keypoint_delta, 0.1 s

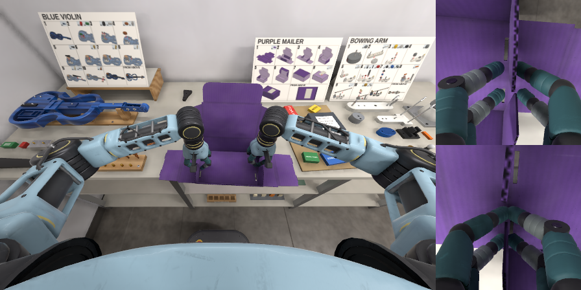R 156 516 286, 0 100 0, -100 0 -1, 0, tips 19 -5 131, 19 6 131, -19 5 130, -19 -8 131. L -73 500 264, 0 100 0, -100 0 -1, 8, tips 19 12 131, 19 -12 130, -19 -12 130, -19 19 131. Base. Head 0 55. Camera 541, 0 82 57, 100 0 0

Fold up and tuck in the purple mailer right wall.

R500501501501500498501500498t500511495i500483491m500484492r500518491 L500500501508500499492500499t500499499i500503499m500502499r500495499 B500500500
